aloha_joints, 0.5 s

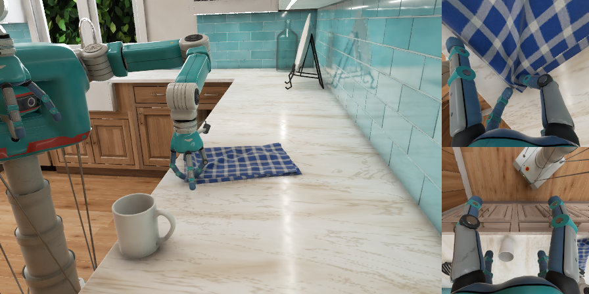R joints 106 28 -69 84 107 -97 -10, 419 1 233, 0 0 -100, 0 100 0, 126, tips 0 -73 123, 72 0 123, 0 72 123, -72 0 123. L joints 73 75 -82 105 -89 73 110, 442 358 20, 0 0 -100, 42 91 0, 19, tips 0 18 123, 93 0 112, 0 -15 122, -96 0 109. Torso joints 478. Camera 1141 -23 401, -77 53 -36, 58 81 -3
[1.276, 1.314, -1.432, 1.840, -1.551, 1.278, 1.923, 0.15, 0.000, 0.018, 0.123, 0.093, 0.000, 0.112, 0.000, -0.015, 0.122, -0.096, 0.000, 0.109, 1.852, 0.482, -1.213, 1.460, 1.866, -1.697, -0.174, 1.00, 0.000, -0.073, 0.123, 0.072, 0.000, 0.123, 0.000, 0.072, 0.123, -0.072, 0.000, 0.123, 0.478]

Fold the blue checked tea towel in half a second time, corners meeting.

[1.277, 1.310, -1.431, 1.880, -1.564, 1.279, 1.969, 0.19, 0.000, 0.018, 0.123, 0.094, 0.000, 0.110, 0.000, -0.018, 0.122, -0.096, 0.000, 0.109, 1.852, 0.482, -1.213, 1.460, 1.866, -1.697, -0.174, 1.00, 0.000, -0.073, 0.123, 0.072, 0.000, 0.123, 0.000, 0.072, 0.123, -0.072, 0.000, 0.123, 0.478]
